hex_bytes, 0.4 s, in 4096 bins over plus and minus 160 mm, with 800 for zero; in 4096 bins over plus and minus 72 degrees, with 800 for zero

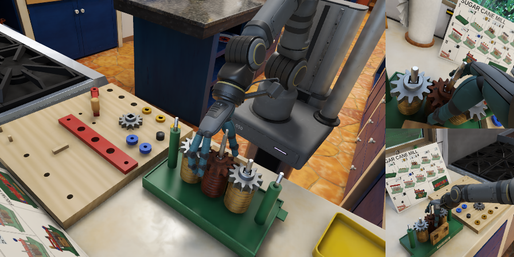R 89 352 362, 23 93 -30, -80 0 -61, 81, tips 12 -9 103, 18 87 105, 3 88 105. Base. Camera 471, 7 61 79, 99 -11 0

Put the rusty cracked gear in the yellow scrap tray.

8008008008008008002E28018897FF8017C27FF800790803800800800
